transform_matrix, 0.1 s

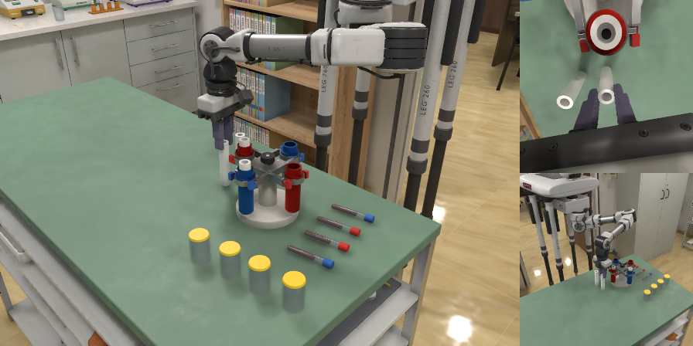R 637 -142 120, 0 0 -100, 100 0 0, 22. Base. Camera 1400 506 608, -71 -50 -50, -58 81 0
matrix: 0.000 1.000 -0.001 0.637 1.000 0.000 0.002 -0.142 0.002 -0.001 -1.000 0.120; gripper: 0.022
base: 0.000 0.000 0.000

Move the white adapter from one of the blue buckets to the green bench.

matrix: 0.000 1.000 -0.001 0.637 1.000 0.000 0.003 -0.142 0.003 -0.001 -1.000 0.116; gripper: 0.038
